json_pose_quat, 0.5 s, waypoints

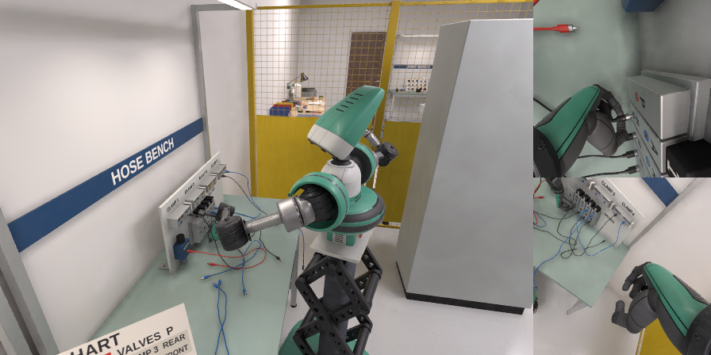R 286 -482 380, 0 0 -100, 90 43 0, 10, tips 18 29 106, 17 65 108, 7 44 74, -10 41 66, -21 39 59. L 598 109 53, 77 -45 -45, 23 -47 85, 0, tips 15 -37 105, 18 -57 108, 7 -45 63, -10 -43 56, -22 -42 51. Base. Camera -275 1049 886, 46 -79 -40, -87 -50 -1
{"right": {"position": [0.286, -0.482, 0.380], "rotation": [0.001, -0.536, -0.844, -0.001], "gripper": 0.010, "thumb": [0.018, 0.029, 0.106], "index": [0.017, 0.065, 0.108], "middle": [0.007, 0.044, 0.074], "ring": [-0.010, 0.041, 0.066], "little": [-0.021, 0.039, 0.059]}, "left": {"position": [0.598, 0.109, 0.053], "rotation": [0.411, 0.793, 0.312, 0.324], "gripper": 0.000, "thumb": [0.015, -0.037, 0.105], "index": [0.018, -0.057, 0.108], "middle": [0.007, -0.045, 0.063], "ring": [-0.010, -0.043, 0.056], "little": [-0.022, -0.042, 0.051]}, "base": [0.000, 0.000, 0.000]}

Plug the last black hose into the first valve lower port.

{"right": {"position": [0.286, -0.481, 0.380], "gripper": 0.011, "thumb": [0.017, 0.029, 0.107], "little": [-0.021, 0.039, 0.058]}, "left": {"position": [0.604, 0.114, 0.056], "rotation": [0.408, 0.792, 0.313, 0.328], "thumb": [0.020, -0.054, 0.094], "index": [0.023, -0.039, 0.094], "middle": [0.007, -0.044, 0.063], "little": [-0.021, -0.041, 0.052]}}
